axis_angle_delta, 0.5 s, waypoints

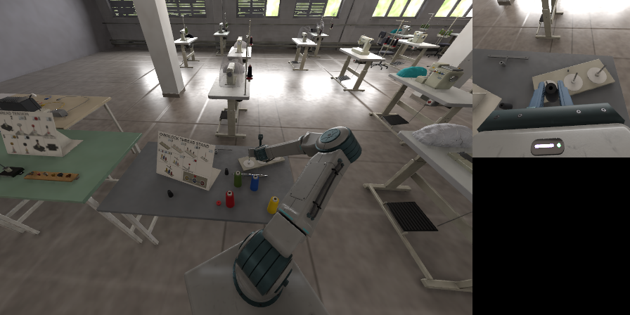R 609 -335 192, 72 -27 -64, -35 -94 0, 25. Base. Head -27 44. Camera -4 112 867, 64 -33 -70, -46 -89 0

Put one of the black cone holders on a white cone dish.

position: 1.2 -9.4 -5.4; rotation: 0.02 -0.04 -1.00 6.2; gripper: 0.1
base: 0.0 0.0 0.0
head: 0.1 0.0
